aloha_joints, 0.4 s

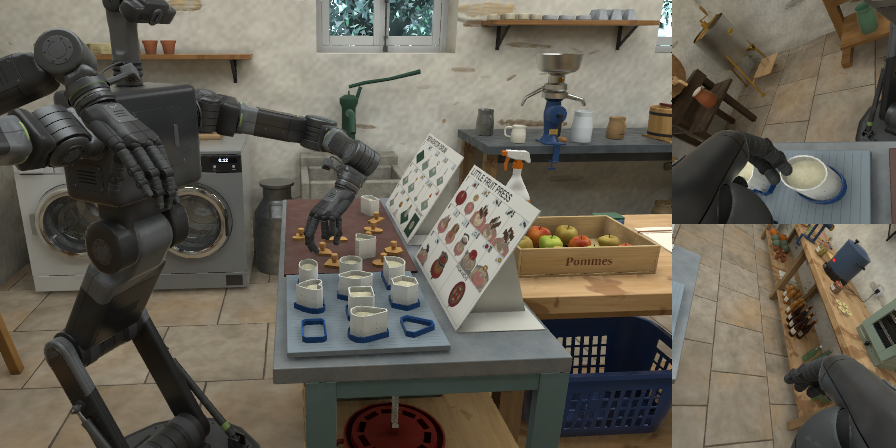R joints 138 84 -107 123 -93 84 -141, 371 -362 362, 0 0 -100, 100 0 0, 96, tips 15 -12 123, 21 106 124, 4 106 125, -13 107 122, -28 104 102. L joints 72 46 -79 92 111 -74 -71, 418 148 117, 1 0 -100, 36 93 1, 56, tips 15 -11 125, 24 -82 125, 6 -82 125, -10 -40 66, -22 -39 59. Torso joints 379. Base. Camera 1005 -965 587, -43 85 -32, 89 45 0
[1.248, 0.797, -1.376, 1.613, 1.942, -1.288, -1.236, 0.58, 0.015, -0.011, 0.125, 0.024, -0.082, 0.125, 0.006, -0.082, 0.125, -0.010, -0.040, 0.066, -0.022, -0.039, 0.059, 2.411, 1.474, -1.873, 2.147, -1.615, 1.468, -2.469, 1.00, 0.015, -0.012, 0.123, 0.021, 0.106, 0.124, 0.004, 0.106, 0.125, -0.013, 0.107, 0.122, -0.028, 0.104, 0.102, 0.379, 0.000, 0.000, 0.000]

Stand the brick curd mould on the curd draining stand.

[1.172, 1.097, -1.331, 1.788, 1.907, -1.114, -1.023, 0.58, 0.015, -0.012, 0.125, 0.024, -0.082, 0.125, 0.006, -0.082, 0.126, -0.010, -0.040, 0.066, -0.021, -0.039, 0.059, 2.410, 1.473, -1.873, 2.147, -1.616, 1.469, -2.469, 1.00, 0.015, -0.012, 0.123, 0.021, 0.106, 0.124, 0.004, 0.106, 0.125, -0.013, 0.107, 0.122, -0.028, 0.104, 0.102, 0.379, 0.000, 0.000, 0.000]
